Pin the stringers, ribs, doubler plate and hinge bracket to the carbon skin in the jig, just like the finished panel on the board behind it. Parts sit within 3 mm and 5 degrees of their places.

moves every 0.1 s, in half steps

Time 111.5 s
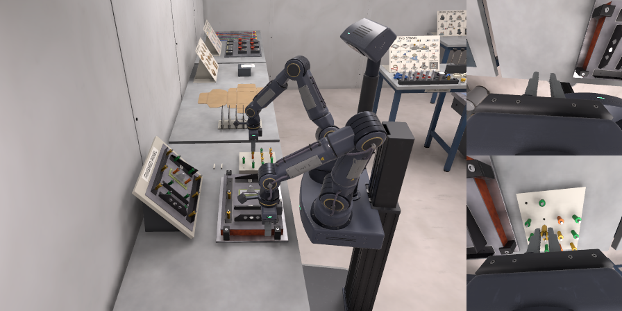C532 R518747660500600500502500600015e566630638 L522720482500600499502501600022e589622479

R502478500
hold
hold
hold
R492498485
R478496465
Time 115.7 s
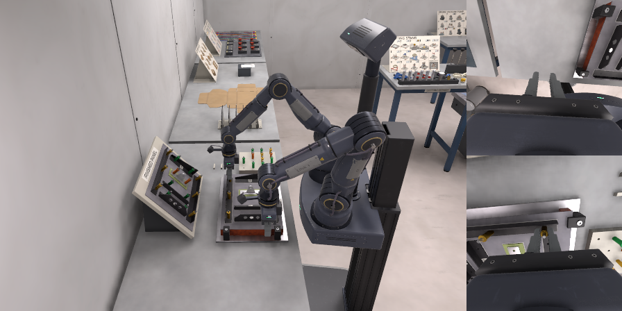C532 R488755610500600500502500600015e543640613 L522720481500600499502500600022e589622479

hold
R502498500500500500514
R502498500500500500509
hold
hold
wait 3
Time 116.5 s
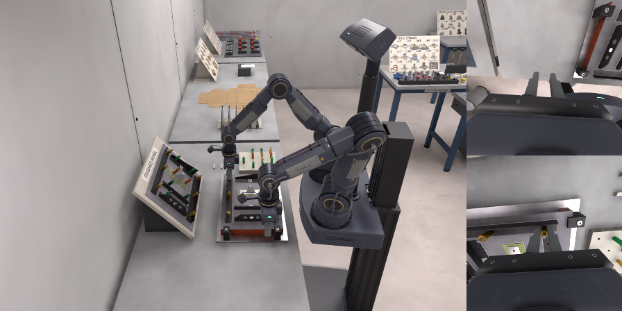C532 R488755610500600500502500600023e543640612 L522720481500600500502500600022e590622479

hold
R502496502
R502484502
R502470502
R505460505
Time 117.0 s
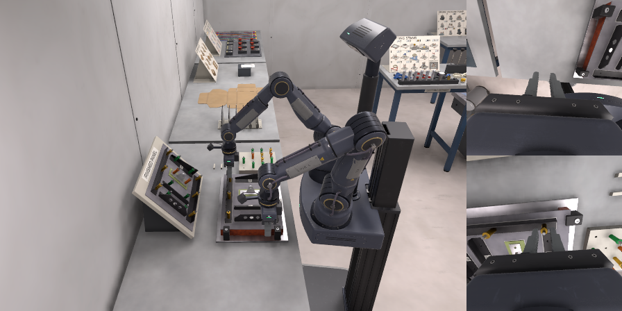C532 R488751610500600500502500600024e545639613 L522720481500600499502501600022e590622479

R511462511500500500504
R527478529
R543498549
R558508571e527482531
R565510580e530482538
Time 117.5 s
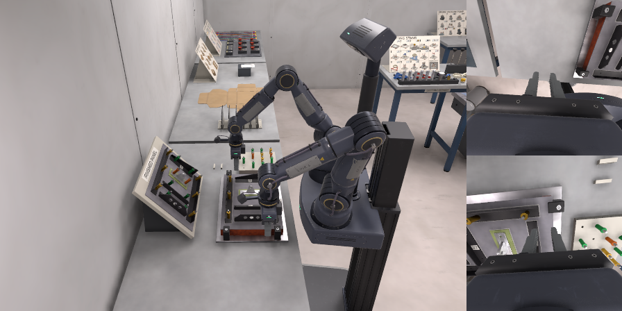C532 R496747620500600500502500600028e552633618 L522720481500600500502500600022e589622479

R569512581
R571514579
R572514577
R572514577
R574510577
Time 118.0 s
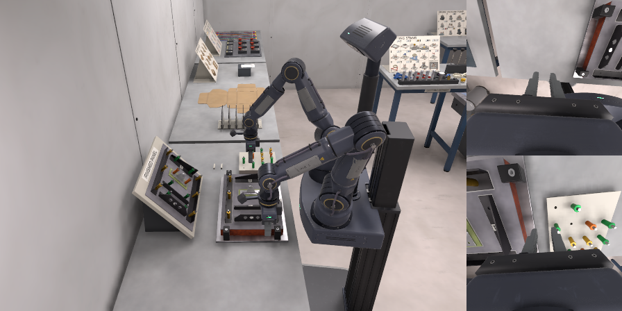C532 R516752643500600499502501600028e561630631 L522720482500600500502500600022e589622479

R572506575
R564508572
R557512565
R543510549
R527504529
